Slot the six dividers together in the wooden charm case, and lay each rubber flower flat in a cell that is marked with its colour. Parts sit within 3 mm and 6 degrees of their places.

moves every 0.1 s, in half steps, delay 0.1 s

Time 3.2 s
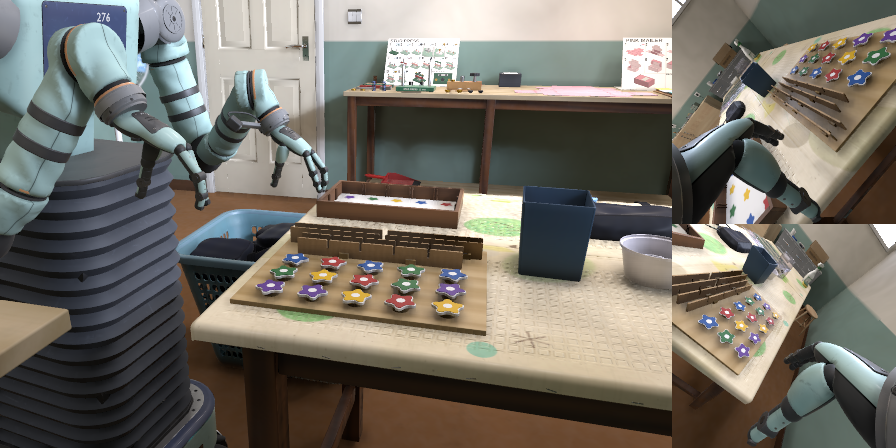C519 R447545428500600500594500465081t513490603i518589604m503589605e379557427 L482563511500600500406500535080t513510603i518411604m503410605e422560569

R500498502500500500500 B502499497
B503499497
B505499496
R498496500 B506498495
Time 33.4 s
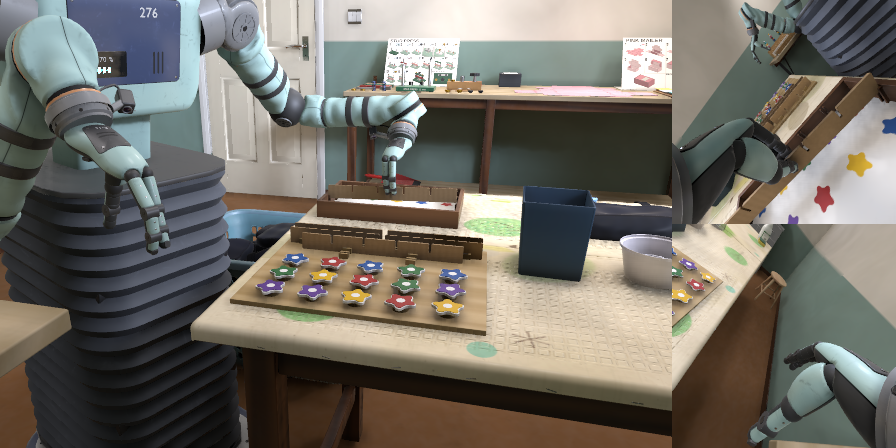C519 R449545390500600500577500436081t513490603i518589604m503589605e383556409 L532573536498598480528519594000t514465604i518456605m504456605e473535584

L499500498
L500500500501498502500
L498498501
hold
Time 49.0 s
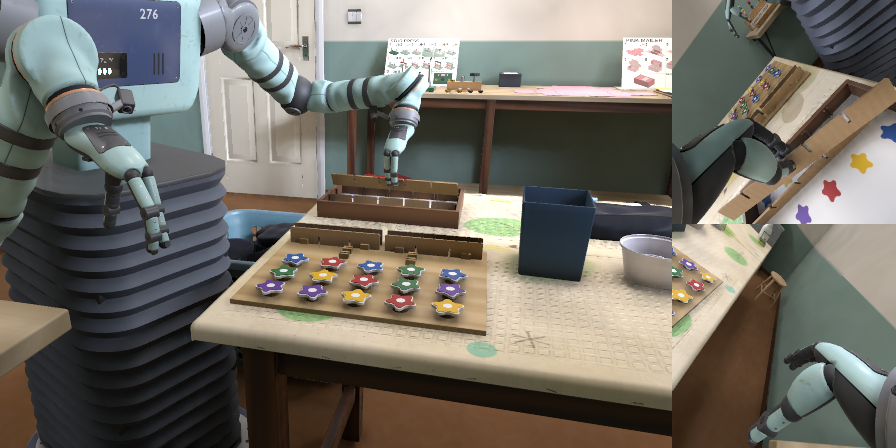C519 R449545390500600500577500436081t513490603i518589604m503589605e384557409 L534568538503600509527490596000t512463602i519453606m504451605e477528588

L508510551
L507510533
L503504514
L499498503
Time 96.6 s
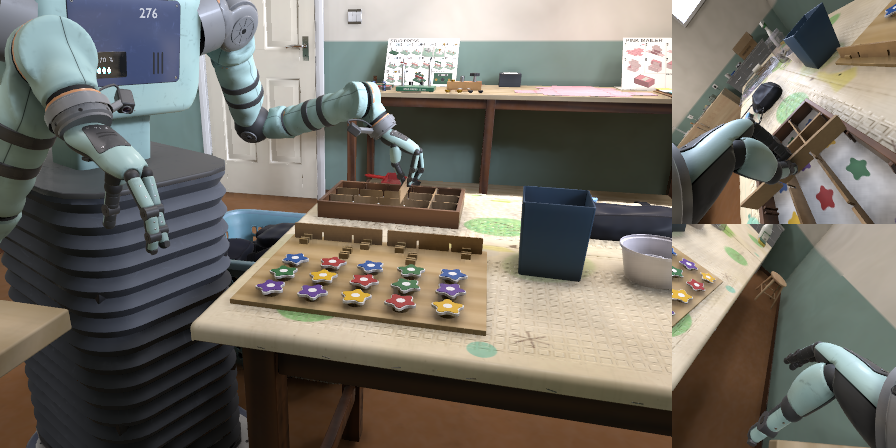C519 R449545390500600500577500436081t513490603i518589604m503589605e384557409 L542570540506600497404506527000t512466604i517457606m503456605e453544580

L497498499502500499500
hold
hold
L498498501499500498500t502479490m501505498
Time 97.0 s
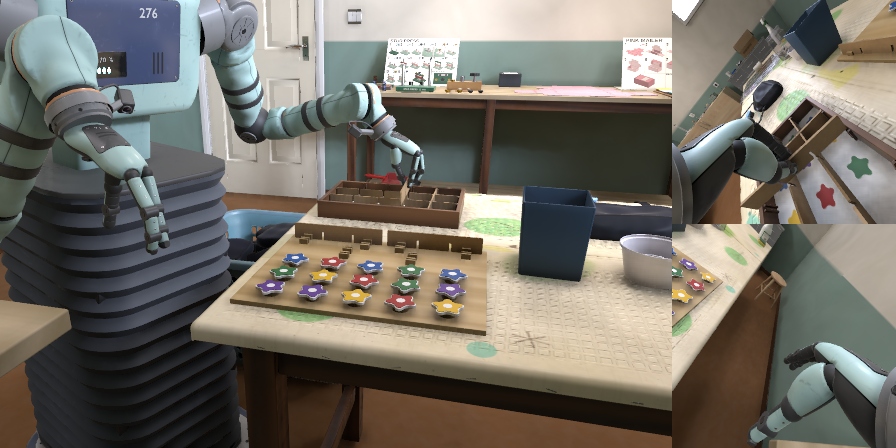C519 R449545390500600500577500436081t513490603i518589604m503589605e384557409 L542570539506600498404506527000t512466604i517457606m503456605e452544579

L498498501496502498500
L497498499496504498500
L497500499496502498500
L499500498499502498500
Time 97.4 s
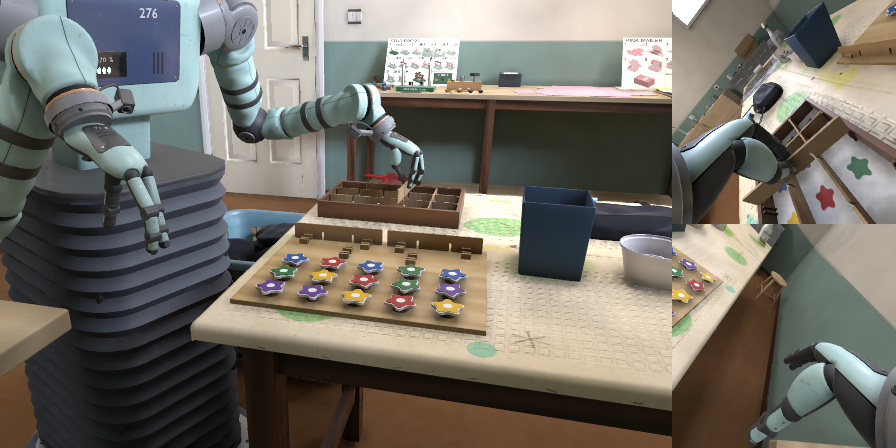C519 R449545390500600500577500436081t513490603i518589604m503589605e384557409 L542571539508600496404509528000t511466604i517456606m504455605e451544579

L499500498502502499500
L499502498503500498500
L499502498503498498500
L497498499503498498500
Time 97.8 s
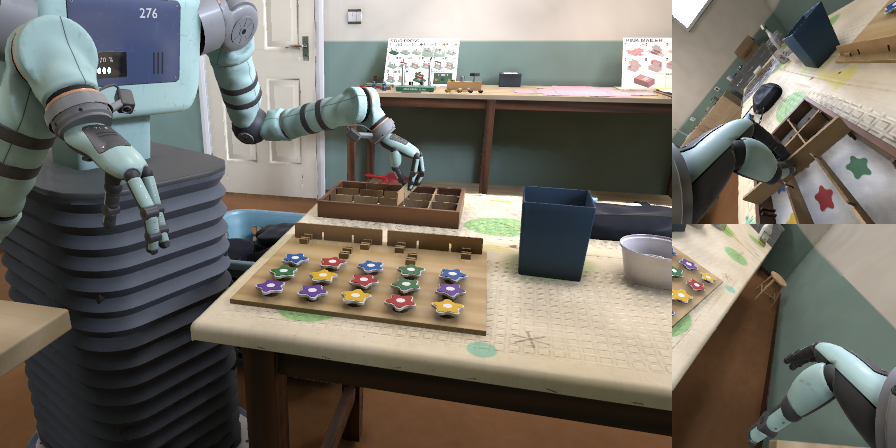C519 R449545390500600500577500436081t513490603i518589604m503589605e384557409 L542572539509600497404509528000t511465604i517456606m504455606e451545579

L497498499502496499500t503480491m500507496
L499498498500494500500
L500498500500494500500
L498498501500500500500
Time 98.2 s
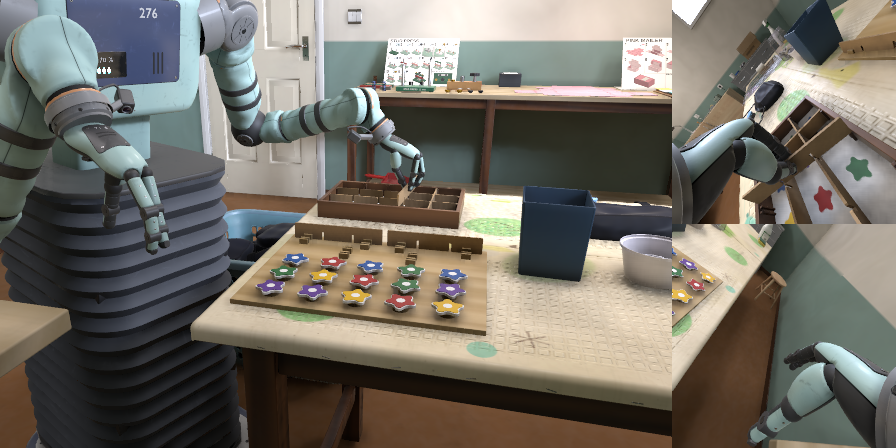C519 R449545390500600500577500436081t513490603i518589604m503589605e384557409 L542572539509600499404509525000t511465604i517457606m503454605e451546577

L496498500500504500500
hold
L498496501500502500500
hold
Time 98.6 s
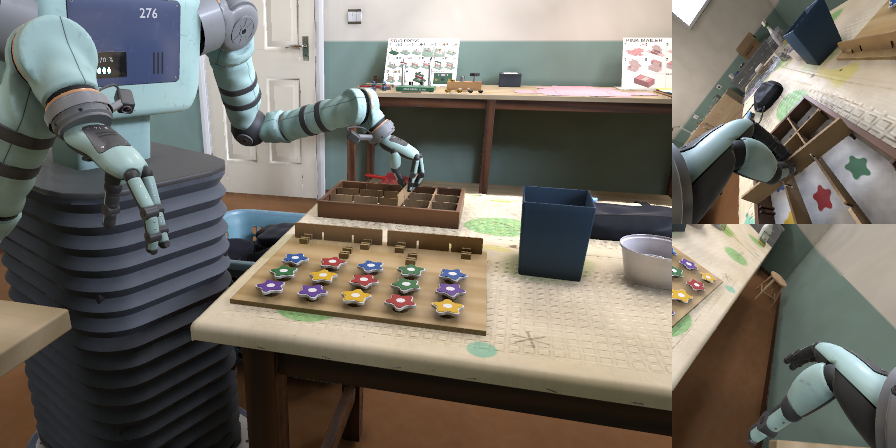C519 R449545390500600500577500436081t513490603i518589604m503589605e384557409 L542572539509600498404509527000t511465604i517457606m503454605e451545578

hold
hold
L498496501499498498500
L497494502496498498500
L497492502496498498500
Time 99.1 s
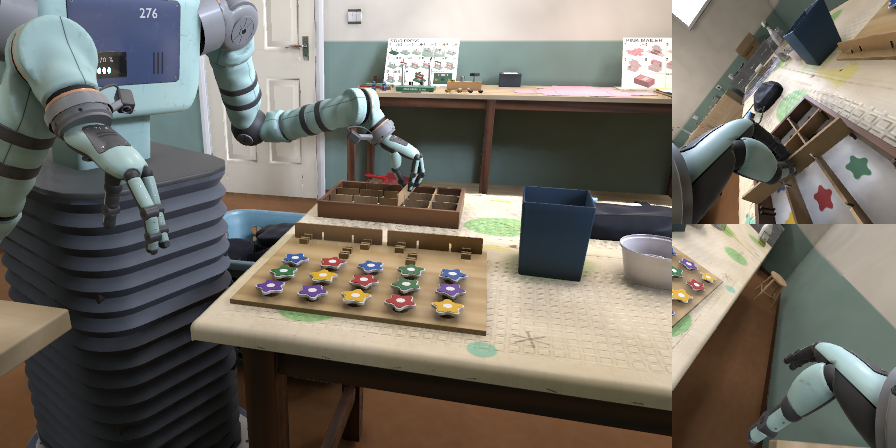C519 R449545390500600500577500436081t513490603i518589604m503589605e384557409 L542572539509600498404510526000t511465604i517457606m503454605e450545578

L498490501496498498500
L498492501497496495500
L496496500497494495500
L496498500499492494500
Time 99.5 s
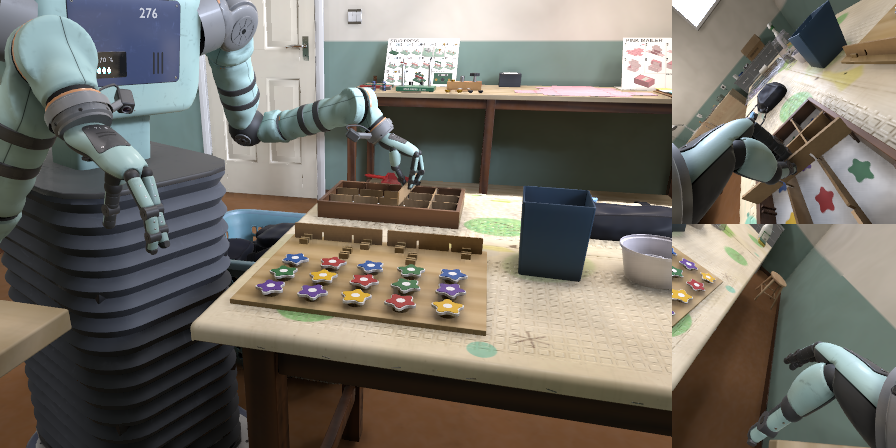C519 R449545390500600500577500436081t513490603i518589604m503589605e384557409 L542571539512599495404513523000t511465604i517457606m503454605e448546577

L497498502499492494500
L496498500500496496500
L497500499502498496500
L497500499503500498500
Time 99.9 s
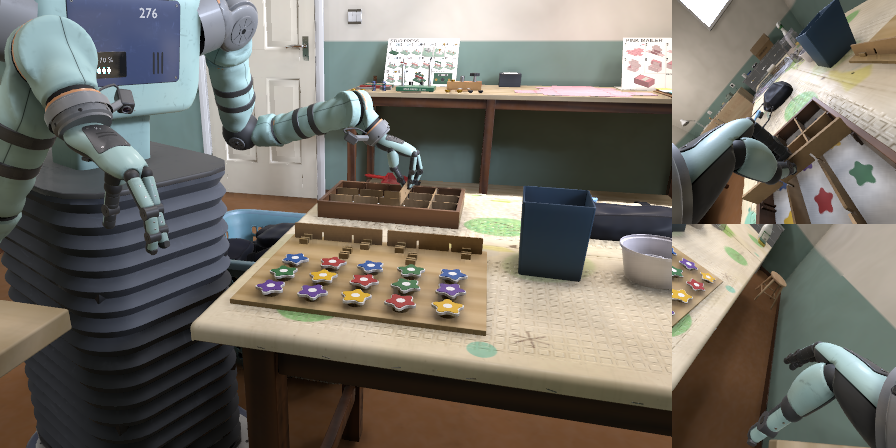C519 R449545390500600500577500436081t513490603i518589604m503589605e384557409 L541571539516599496403517519000t511465604i517457606m503454605e446548575

L497500499504500500500
L499500498503496501500
L499498498500494500500
L499496498500494500500
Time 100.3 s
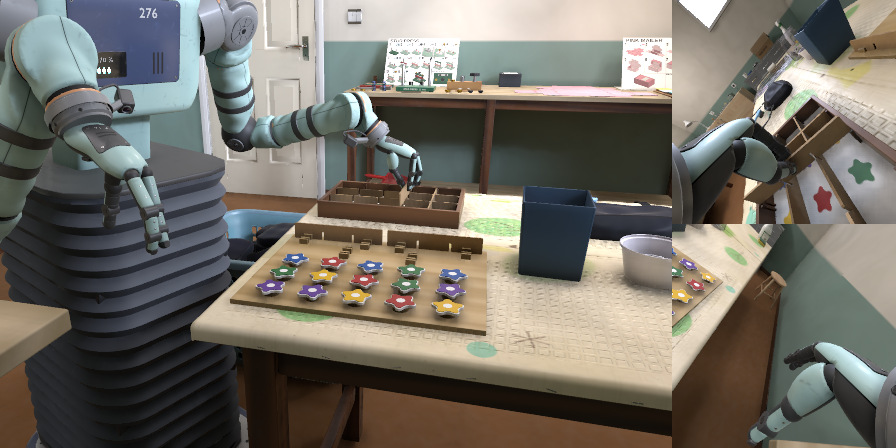C519 R449545390500600500577500436081t513490603i518589604m503589605e384557409 L541572539516599498403516518000t511465604i517457606m503454605e446549573

L500496500502496499500t504480491
L498498501
L498500501499504498500
hold
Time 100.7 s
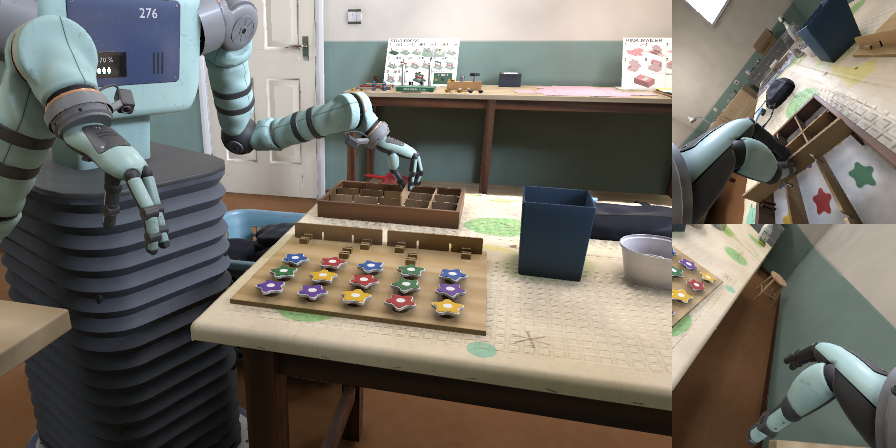C519 R449545390500600500577500436081t513490603i518589604m503589605e384557409 L542572539517599499403517516000t511465604i517457606m503454605e446549573

L498498501500502500500
hold
L497496499
hold
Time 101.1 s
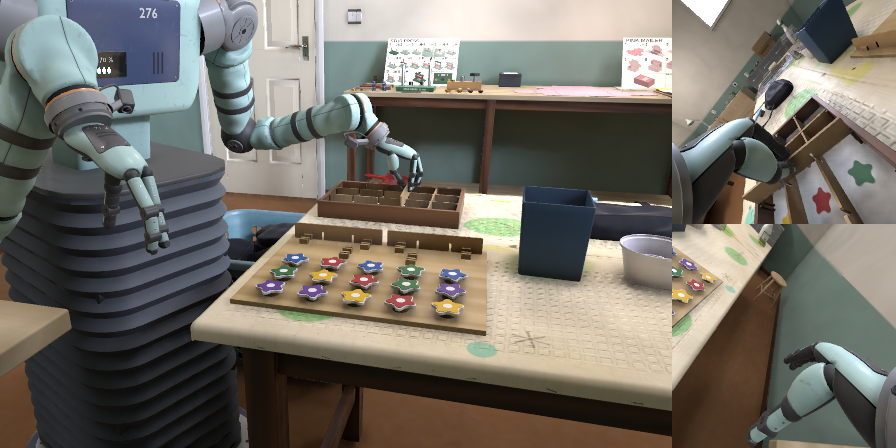C519 R449545390500600500577500436081t513490603i518589604m503589605e384557409 L542572539517599498403517518000t511465604i517457606m503454605e446549573

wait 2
L497498502500498500500
L497498502498496501500
L497498502
L498500501497498499500
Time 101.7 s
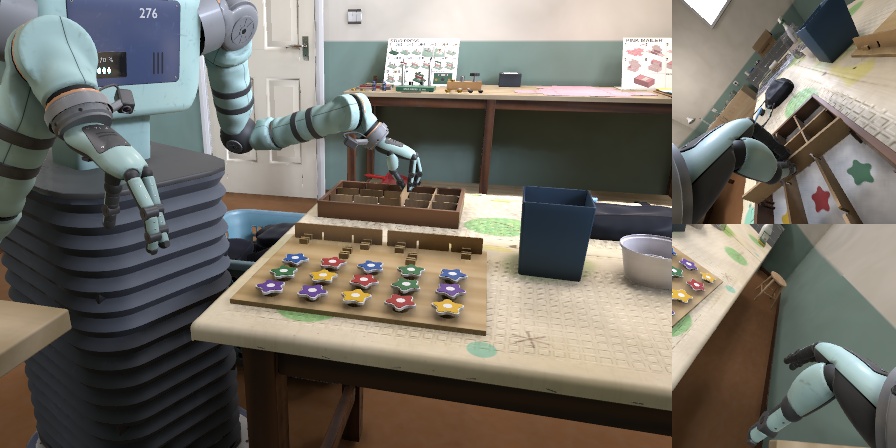C519 R449545390500600500577500436081t513490603i518589604m503589605e384557409 L541573539516599498403517516000t511465604i517457606m503454605e445549573

L498500501497500499500
L499498503497500499500
L501498502498500501500
L500498500498502501500
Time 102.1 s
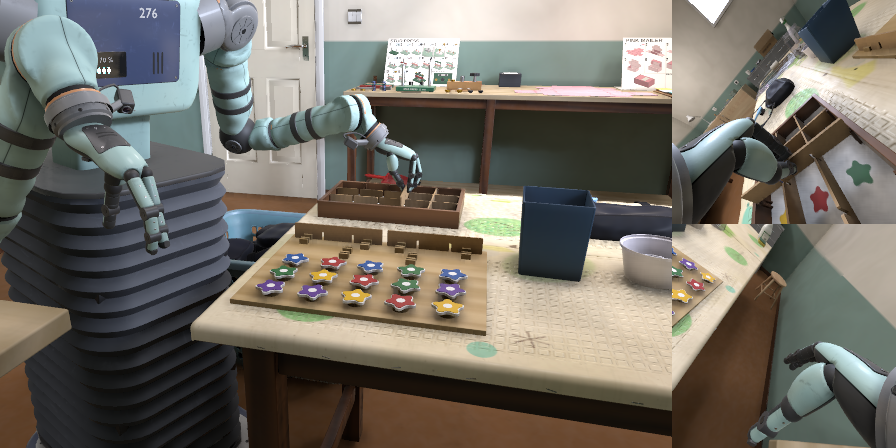C519 R449545390500600500577500436081t513490603i518589604m503589605e384557409 L541573539517599496403517515000t511466604i517457606m503454605e445549573

L500498500500504500500
L500498500500504500500
L500498500
L500498500500502500500
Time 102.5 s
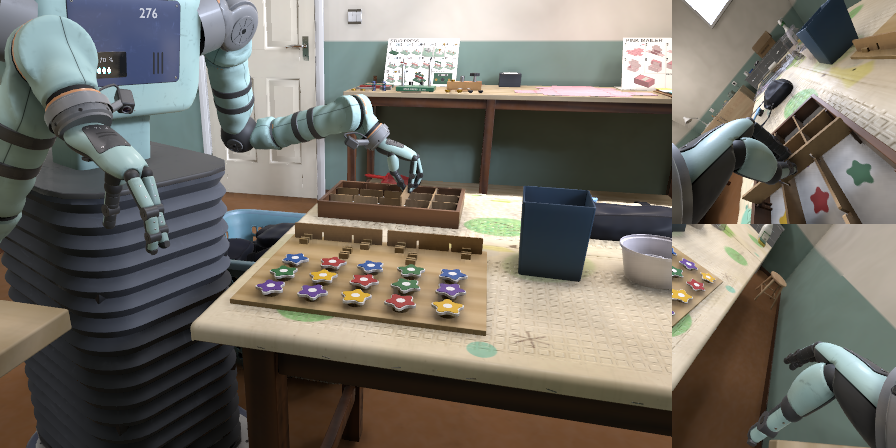C519 R449545390500600500577500436081t513490603i518589604m503589605e384557409 L542573539516599495403516517000t511466604i517457606m503454605e446548574

hold
L497498499499498498500t505480491
hold
L496498500500498500500
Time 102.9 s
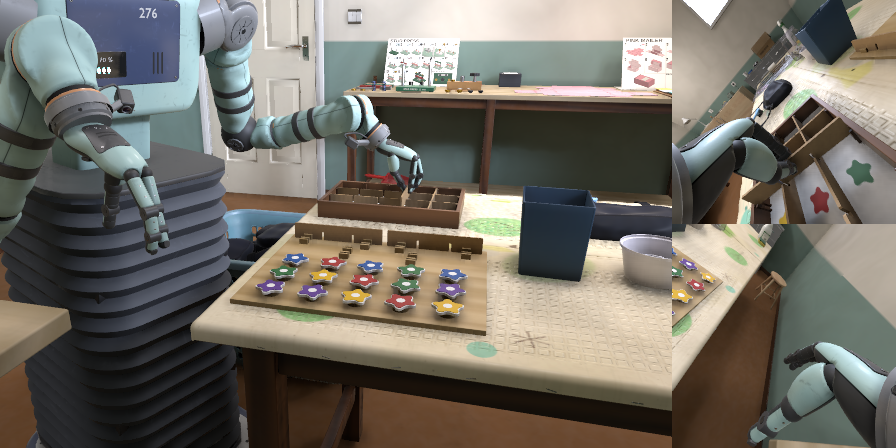C519 R449545390500600500577500436081t513490603i518589604m503589605e384557409 L542574539516599495403517517000t512466604i517457606m503454605e445549573

hold
hold
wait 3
L498498501
L498502501497498499500
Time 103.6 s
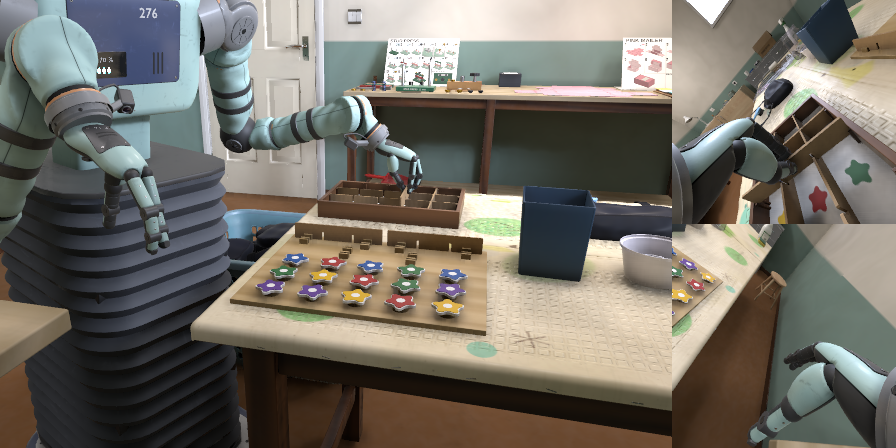C519 R449545390500600500577500436081t513490603i518589604m503589605e384557409 L541574539516599495403517517000t512466604i517457606m503454605e445549573

L498504501
L498502501499500498500
L498504501499500498500
L498506501
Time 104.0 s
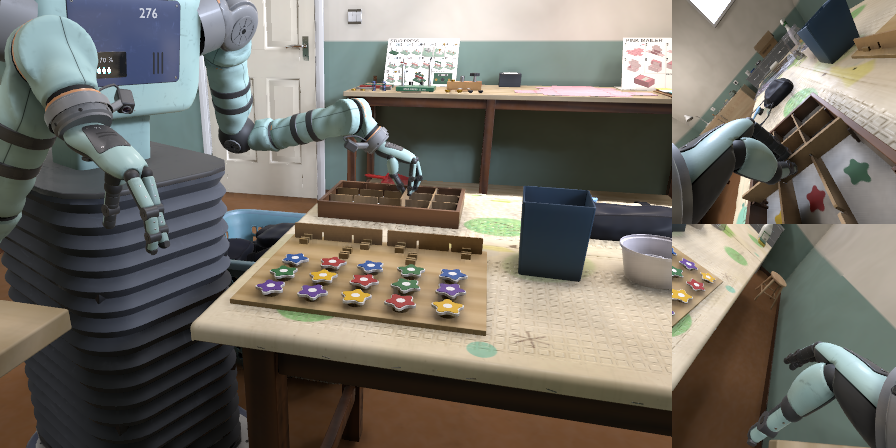C519 R449545390500600500577500436081t513490603i518589604m503589605e384557409 L542575540517598494403518516000t512466604i517457606m503454605e444549573

L497508499
L497508499
L497506499
L499506498
